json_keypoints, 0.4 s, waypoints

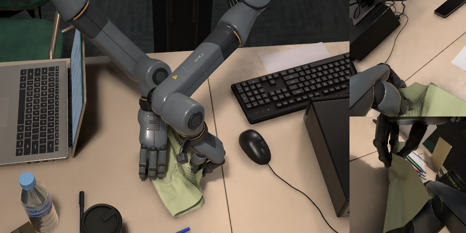R 597 -91 27, 5 -10 -99, 100 2 4, 96, tips 17 -13 122, 29 106 123, 6 107 125, -18 107 121. L 669 15 64, 1 -32 -95, 4 -95 32, 0, tips 14 -41 123, 24 -50 125, 6 -52 127, -13 -48 121. Camera 1333 -57 1202, -59 1 -81, 2 100 0
{"right": {"points": [591.9, -78.8, 146.7, 539.4, -92.0, 24.9, 655.3, -90.2, 30.0], "thumb": [17.2, -12.9, 121.9], "index": [29.0, 105.7, 123.3], "middle": [5.6, 106.7, 124.9], "ring": [-18.0, 107.3, 121.2]}, "left": {"points": [666.9, 53.8, 177.9, 669.0, 5.8, 67.5, 668.2, 24.7, 61.0], "thumb": [14.0, -41.3, 123.1], "index": [23.7, -50.0, 124.8], "middle": [5.6, -51.8, 126.6], "ring": [-12.7, -48.0, 121.2]}}

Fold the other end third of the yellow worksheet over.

{"right": {"points": [591.6, -78.6, 147.0, 539.4, -91.9, 25.2, 654.8, -90.0, 30.3], "thumb": [17.1, -12.4, 121.6], "index": [29.4, 105.7, 123.3], "middle": [5.6, 106.6, 125.0], "ring": [-18.0, 107.7, 121.1]}, "left": {"points": [667.1, 54.1, 178.7, 669.2, 6.1, 68.3, 668.4, 25.0, 61.8], "thumb": [21.5, -74.5, 106.0], "index": [21.8, -27.7, 114.0], "middle": [5.6, -37.9, 119.1], "ring": [-13.1, -48.3, 121.0]}}
